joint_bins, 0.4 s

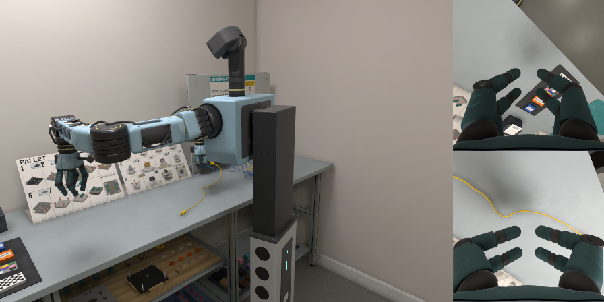R joints 69 58 -86 121 73 -86 -62, 383 -200 147, -3 -3 -100, -59 81 -1, 18, tips 19 -17 109, 19 17 109, -19 17 109, -19 -17 109. L joints 70 83 -68 98 87 -92 -50, 437 453 251, 1 0 -100, -42 91 0, 24, tips 18 20 131, 19 -20 131, -19 -20 131, -19 20 131. Torso joints 830. Base. Camera -524 982 626, 52 -81 -25, -84 -53 -2

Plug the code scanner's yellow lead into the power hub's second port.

127 93 126 126 124 118 140 40 128 128 128 128 128 128 128 128 128 128 128 128 128 128 128 128 128 128 128 56 128 128 128 128 128 128 128 128 128 128 128 128 128 128 128 128
